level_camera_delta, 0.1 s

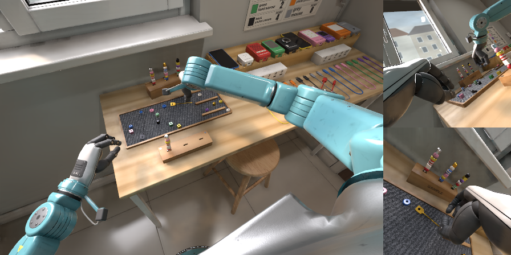R -21 478 507, -2 100 9, -16 -9 98, 4, tips 18 34 106, 18 61 108, 6 43 74. L -223 469 280, 32 59 74, 0 79 -62, 2, tips 15 -38 124, 21 -55 125, 4 -56 125. Base. Camera 524, 0 80 60, 100 0 0

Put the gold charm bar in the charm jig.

R500505500500500500499t500500500i500500499m500500500 L500500500500500500499t500500500i500500500m500500500 B500500500
